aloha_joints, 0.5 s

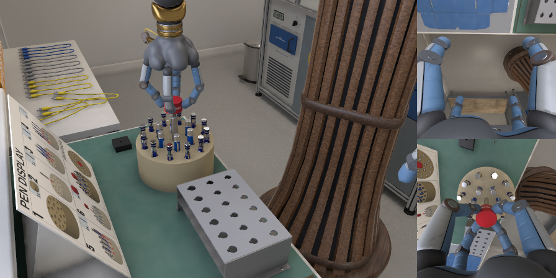R joints 74 89 -92 126 88 -89 -63, 533 -359 1026, 0 0 -100, -43 90 0, 40, tips 0 -31 176, 30 0 176, 0 28 175, -29 -1 176. L joints 52 101 -87 98 101 -92 148, 701 293 1149, 0 0 -100, 20 -98 0, 195, tips 0 110 179, 110 0 179, 0 -110 179, -110 0 179. Torso joints 348. Camera 1229 142 1482, -72 -41 -56, -50 87 1
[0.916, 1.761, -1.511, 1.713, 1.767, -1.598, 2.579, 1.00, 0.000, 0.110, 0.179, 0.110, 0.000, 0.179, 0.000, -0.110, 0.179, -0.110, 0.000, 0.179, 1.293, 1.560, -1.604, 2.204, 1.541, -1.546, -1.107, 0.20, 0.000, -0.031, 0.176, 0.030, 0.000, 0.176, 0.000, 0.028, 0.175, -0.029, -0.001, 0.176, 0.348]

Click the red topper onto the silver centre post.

[0.915, 1.761, -1.511, 1.712, 1.767, -1.598, 2.579, 1.00, 0.000, 0.110, 0.179, 0.110, 0.000, 0.179, 0.000, -0.110, 0.179, -0.110, 0.000, 0.179, 1.292, 1.551, -1.616, 2.202, 1.527, -1.541, -1.107, 0.13, 0.000, -0.007, 0.163, -0.005, -0.002, 0.154, 0.000, -0.006, 0.154, 0.005, 0.001, 0.155, 0.348]
